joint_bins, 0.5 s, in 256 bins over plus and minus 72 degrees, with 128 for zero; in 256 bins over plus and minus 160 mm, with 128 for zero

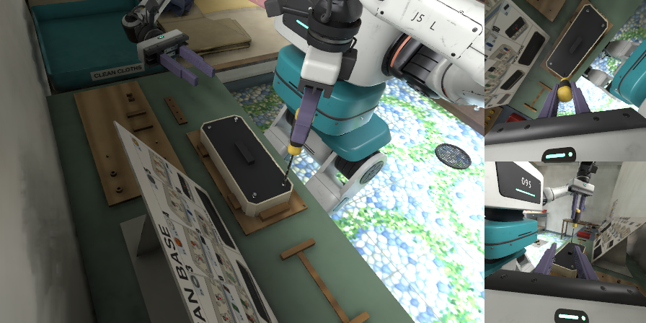R joints 74 69 -93 103 -8 69 74, 352 -124 145, -25 97 -7, 97 25 0, 44. L joints 125 51 -92 122 122 -99 24, 321 189 210, 0 0 -100, -76 -64 0, 29. Torso joints 274. Base. Camera 671 467 583, -42 -52 -74, -83 55 9

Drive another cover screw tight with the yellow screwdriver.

128 128 128 128 128 128 128 87 119 127 138 128 125 123 76 1 128 128 128 128
